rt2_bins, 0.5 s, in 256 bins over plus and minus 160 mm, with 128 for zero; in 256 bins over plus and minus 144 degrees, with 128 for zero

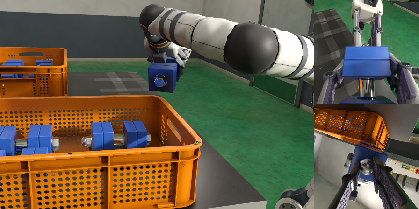R 492 150 191, -25 95 -20, -90 -30 -30, 24. L 478 198 189, 20 -78 -59, -97 -26 2, 69. Camera 57 1042 363, 45 -84 -30, -87 -49 5

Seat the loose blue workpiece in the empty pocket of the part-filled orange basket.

0 129 125 129 128 128 128 127 129 128 128 128 128 128 128
